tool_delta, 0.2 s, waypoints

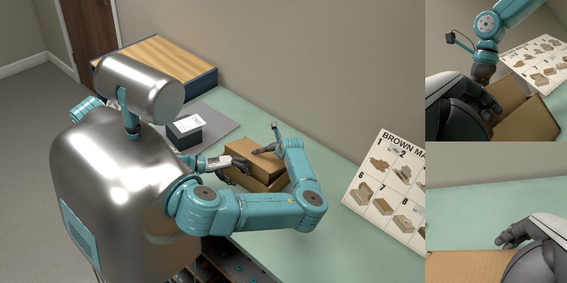R 192 1044 1094, -66 62 41, 73 43 53, 95, tips 17 -10 123, 21 100 125, 3 99 125. L 94 1065 984, 70 72 -5, -71 67 -22, 48, tips 14 -16 124, 21 -79 126, 3 -79 125. Base. Camera 1146, 0 67 74, 100 0 0

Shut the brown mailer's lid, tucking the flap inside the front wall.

R498502502498500498491t496504501i500501500m500490500 L503504489497501500506t500501500i500499500m499491500 B500500500
